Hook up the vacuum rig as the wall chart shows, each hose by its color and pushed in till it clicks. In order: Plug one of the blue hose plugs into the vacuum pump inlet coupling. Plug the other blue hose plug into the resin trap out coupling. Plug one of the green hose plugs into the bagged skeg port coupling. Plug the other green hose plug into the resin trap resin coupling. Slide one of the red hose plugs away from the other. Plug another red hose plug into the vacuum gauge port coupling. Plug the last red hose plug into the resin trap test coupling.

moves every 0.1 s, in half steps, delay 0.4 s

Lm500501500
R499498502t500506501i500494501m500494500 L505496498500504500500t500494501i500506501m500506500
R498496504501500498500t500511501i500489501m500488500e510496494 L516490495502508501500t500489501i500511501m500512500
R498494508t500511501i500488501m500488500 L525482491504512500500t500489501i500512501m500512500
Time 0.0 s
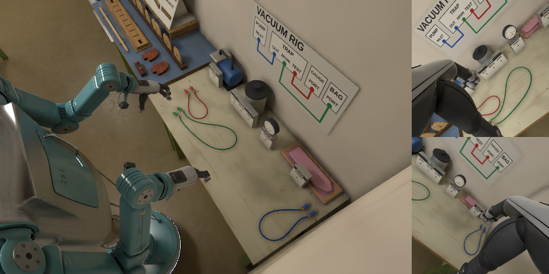C560 R471682316500600500587500549096t515488623i521606624m504606625e429688263 L437697405500600500413500451096t515512623i521394624m504394625e356688387

R498494508502500496500t500512500i500489500m500488500e514494492 L530478487504516500500t500488500i500512500m500512500e526488519
R497494510502500496500t500512500i500489500m500488500e516494491 L534474484504518500500t500488500i500511500m500512500e528480533
R497492510502500496500t500512500i500489500m500488500 L535470485506520501500t500488500i500511500m500512500
R498490512502500496500t500512500i500489500m500488500e515494497 L540468485507520499500t500488500i500511500m500512500
R498490512502500496500t500511500i500489500m500488500e519492494 L544468483507522499500t500489500i500511500m500512500
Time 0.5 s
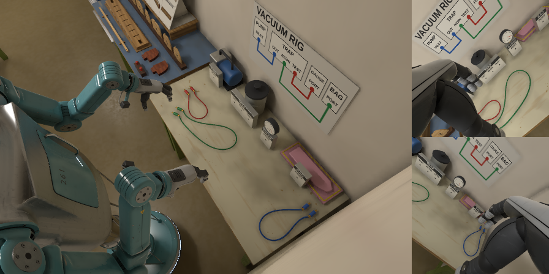C560 R471681318501600501587499549079t515499624i521593626m504594625e431688262 L441694404500600502410501457079t515501624i521407626m504406625e359687388

R499490511505500496500t500510500i500495500m500495500 L548466483506524501500t500490500i500505500m500505500
R498490512505500496500t500502500i500494500m500495500 L551464482506526501500t500498500i500506500m500505500e548468524
R495492513502500496500t500503500m500497500 L550464484507526499500t500497500e544458537
R495490513502500496500t500502499i500496499m500498499 L549464486507526499500t500498499i500504499m500502499
R495488513503500495500t501513498i500492498m500496499 L550464484507526499500t501487498i500508498m500504499
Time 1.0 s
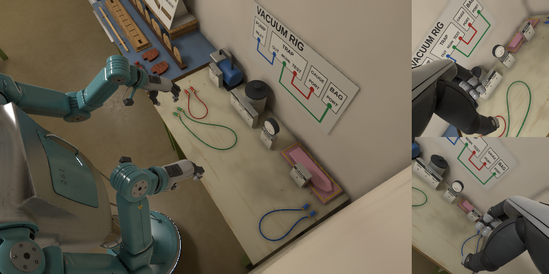C560 R470678320505600502587495549043t515517625i521576626m504575625e435686261 L451686400500600508403502475042t515483624i521425626m504425625e369682394

R495488513503500495500t500502500i500498500m500499500 L550464479507526499500t500499500i500501500m500501500e543454521
R496490512503500495500t500507499i500496500m500497500 L548464478507526499500t500494499i500504500m500503500
R497490514503500495500t499495501i500504501m500501501 L544464485507524499500t499505501i500496501m500499501e540452519
R497490514e511496506 L544468485506522501500e535450519
R497492510502500496500 L542470486506522501500
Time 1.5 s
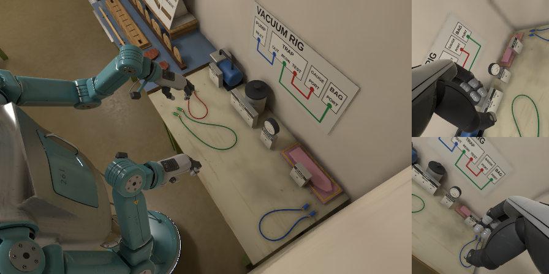C560 R469676324509599505587490549027t516527623i521567624m504570625e436685263 L465676396502599515400502499027t516473623i521433624m504430625e381672400

R498492508502500496500t500498500m500501500e516492495 L539472487504520500500m500499500e529458509
R498492508502500496500 L534474487505518498500e525458513
R498492508e514492499 L530476491505516498500
R498494508501500498500 L527480492503514499500
L520484493500510500500
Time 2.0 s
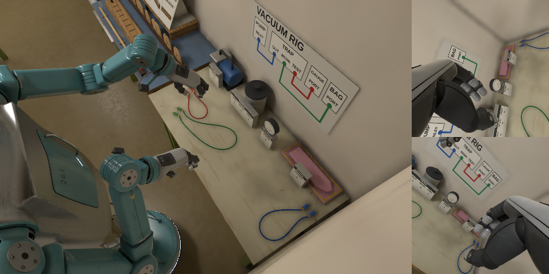C560 R468673327513599507586485549033t515523624i521571625m504571626e437684265 L477668392505598520402500520033t515477624i521429625m504429626e392659405

R499500502
hold
hold
hold
hold
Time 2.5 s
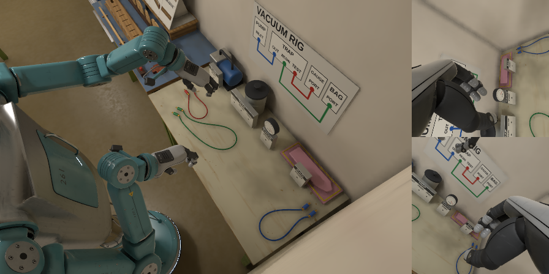C560 R468672329515599508586483548033t515523624i521571625m504571625e440682265 L484662390507597523405500532033t515478624i521429625m504429625e398650405

B501500499
B506501492
B515503480
B525504466
R507502504500500500500 B534505454
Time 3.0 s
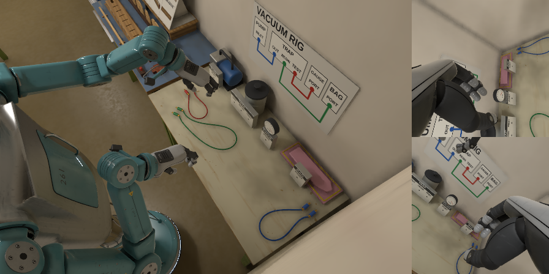C560 R468672329515599508586483548033t515523624i521571625m504571625e440682265 L484662390507597523405500532033t515478624i521429625m504429625e398650405

B541505444
B547506436
B551506431
B553506427
B554506427
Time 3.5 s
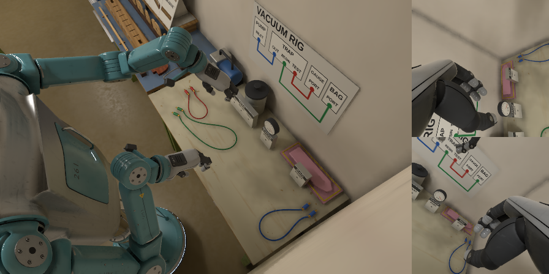C560 R479671325516598506591483538033t515523624i521571625m504571625e444682265 L502662383510597522410500543034t515478624i521429625m504429625e415650408

B552506429
B549506433
B543505440
B536505450
B528504461
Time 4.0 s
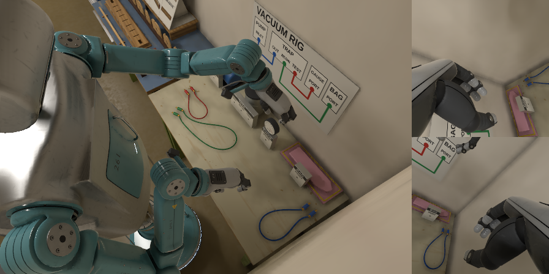C560 R504671310517599502598483512033t515523624i521571625m504571625e453683262 L542662360515597518424500565034t515478624i521429625m504429625e464650408

B520503473
B510501487
hold
hold
hold
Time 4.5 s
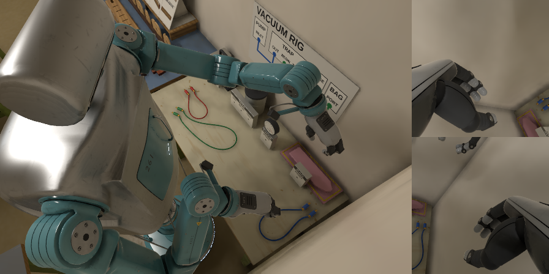C560 R519672295517599498598483492033t515523624i521571625m504571625e460683257 L566663336518597515439500579034t515478624i521429625m504429625e502650398

hold
hold
hold
hold
hold
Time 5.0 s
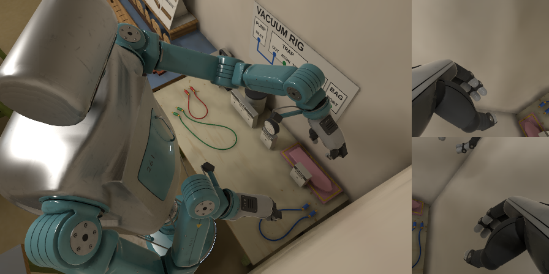C560 R519671294517598498598483491033t515523624i521571625m504571625e461682257 L567662335519597514440500580034t515478624i521429625m504429625e505650396

R500502500 L500502500
R502508500e498510504 L502508500e500508500
R500516500e497520508 L500516500e500516500
R500522500e497528510 L500522500e500524500
R500528500e499534508 L500528500e500530498
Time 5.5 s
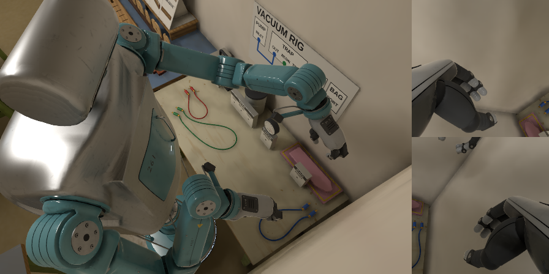C560 R520671294517599498598483491033t515523624i521571625m504571625e461682257 L567662335519597514440500580034t515478624i521429625m504429625e505650396

R500536500e499540508 L500536500e502538498
R500542500e497546508 L500544500e500544500
R500548500e493548507 L500550500e500548500
R500552500e490550503 L500552500e498550500
R500550500e492548505 L500548500e500548500
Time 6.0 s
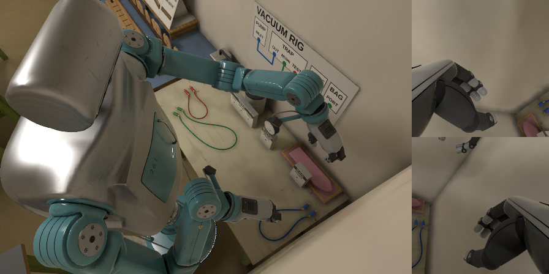C560 R520677294517599498598483491033t515523624i521571625m504571625e460688258 L567668335519597514440500580034t515478624i521429625m504429625e505655396

R500546500e496546504 L500544500e502544500
R500542500e498544504 L500544500e502544502
R500542500e498544504 L500544500e502544500
R500540500e503544506 L500540500e504542500
R500542500e503544506 L500540500e504542500
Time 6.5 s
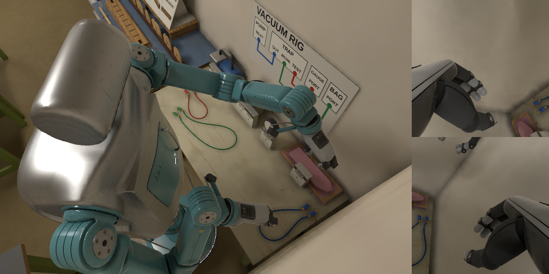C560 R520690293517599498598483491033t515523624i521571625m504571625e458701260 L567681335519597514440500580034t515478624i521429625m504429625e505667396

R500544500e500546504 L502544500e502544500
R500542500e500544504 L502542500e504544500
R500544500e500544504 L500544500e502544500
R500542500e501544506 L500542500e504544500
R500542500e503544506 L500542500e504544500
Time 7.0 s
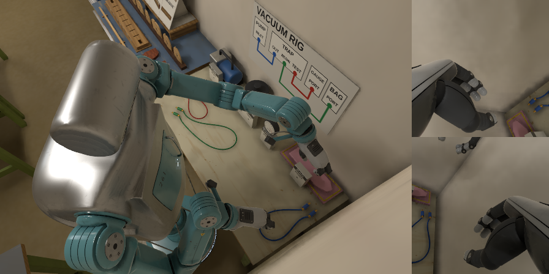C560 R520702293517599498598483491033t515523624i521571625m504571625e458713261 L567693335519597514440500580034t515478624i521429625m504429625e506679396

R500544500e502546504 L500542500e504546500
R502544500e503546506 L500544500e504546500
R500544500e497548512 L500546500e504546502
R500542500e498548516 L500542500e504544502
R500542500e500548516 L500540500e506546499
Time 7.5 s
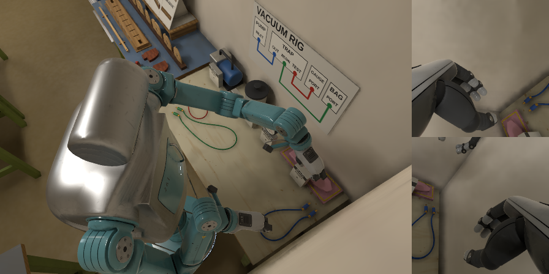C560 R520713293517599498598483491033t515523624i521571625m504571625e458725262 L567704335519597514440500580034t515478624i521429625m504429625e507691396

R502546500500500502500e499548514 L500542500e506546499
R502548500e501546508 L500544500e506546499
R504550500500500502500e502546504 L500544500e506546499
R504552500500500504500e502546502 L500544500e506548499
R504554500e502546500 L500544500e506546501
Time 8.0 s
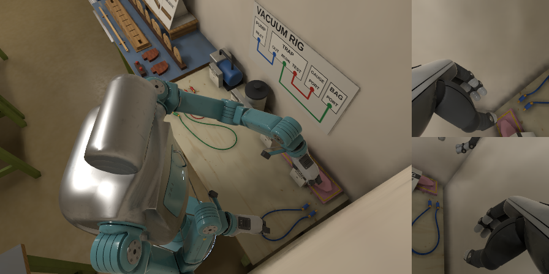C560 R520725293517599498598483491033t515523624i521571625m504571625e458738265 L567715335519597514440500580034t515478624i521429625m504429625e508703397

R504552500500500502500e502546500 L500544500e508546501
R504554500500500504500e502546500 L500544500e508548501
R504552500e504544500 L500542500e508546499
R504552500500500504500e502544500 L500542502e508546499
R504550500e502544500 L500540502e508546499
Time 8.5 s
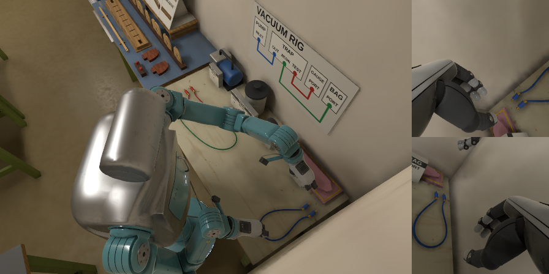C560 R521737293514599499599486491033t515523624i521571625m504571625e458750266 L567726335519597514440500580034t515478624i521429625m504429625e509716397

R504552500500500504500e502544500 L500540500e508546501
R504552500e502544500 L500540500e510544501
R504554500500500504500e502546500 L500542500e510546501
R504550500500500504500e506546501 L500538500e510546499
R504544500e513544505 L500532500e514542499
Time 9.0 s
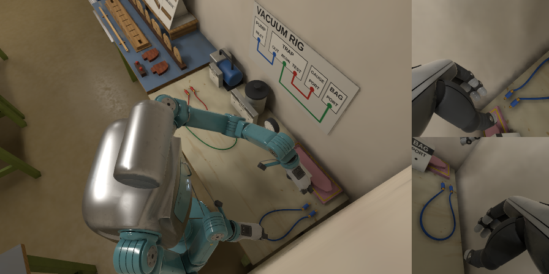C560 R522751293511599499599488491033t515523624i521571625m504571625e458762266 L567737335519597514440500580034t515478624i521429625m504429625e511729397

R504534500500500502500e515538504 L500524500e514536499
R502524500 L500518500
R500514500500500502500e504512500 L500510500e504512500
L498504498
hold
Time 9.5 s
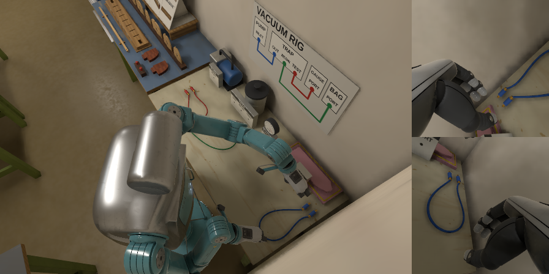C560 R523765293508600499599492491033t515523624i521571625m504571625e460774266 L567748335519597514440500580034t515478624i521429625m504429625e514741397

L500500500
hold
hold
L512510495500502500500t500495500i500504500m500504500e505492506
L523520488t501494499i500503499m500502499e507486509
